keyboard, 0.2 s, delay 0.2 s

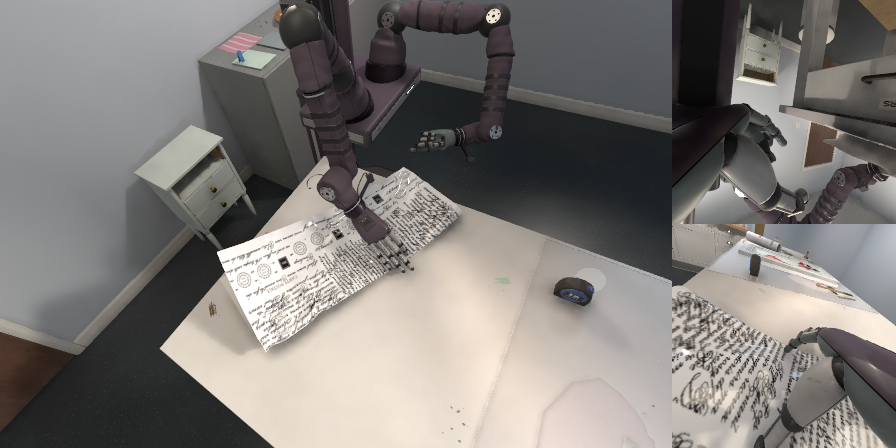R 42 851 530, 29 95 12, 55 -6 -84, 114, tips 19 -44 126, 24 117 139, 4 171 116, -18 161 111, -41 136 96. L 195 817 870, -63 -50 -59, 77 -50 -40, 42, tips 15 -2 139, 15 -82 141, 7 -35 80, -9 -32 70, -22 -31 62. Camera 1754, -11 81 57, 99 13 0

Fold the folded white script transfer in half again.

R> d7 s8 e3 L> d9 f1 s2 i3 q1 j6 x1
